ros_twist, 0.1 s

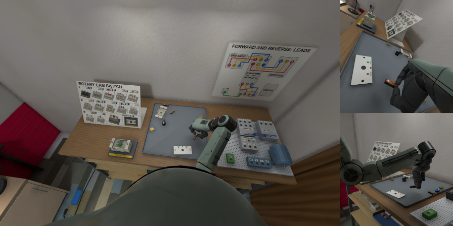R 567 -64 36, 0 0 -100, 47 88 0, 0, tips 22 43 128, 24 69 130, 8 53 78, -13 51 69. Base. Camera 103 15 833, 60 13 -79, 21 -98 0

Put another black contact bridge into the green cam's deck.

twist: {linear: {x: -0.026, y: 0.112, z: 0.040}, angular: {x: -0.01, y: -0.01, z: 0.16}}
gripper: {position: 0.000}
thumb: {thumb_x: 0.000, thumb_y: 0.000, thumb_z: 0.000}
index: {index_x: 0.000, index_y: 0.000, index_z: 0.000}
middle: {middle_x: 0.000, middle_y: 0.000, middle_z: 0.000}
ring: {ring_x: 0.000, ring_y: 0.000, ring_z: 0.000}
cmd_vel: {linear: {x: 0.000, y: 0.000}, angular: {z: 0.00}}
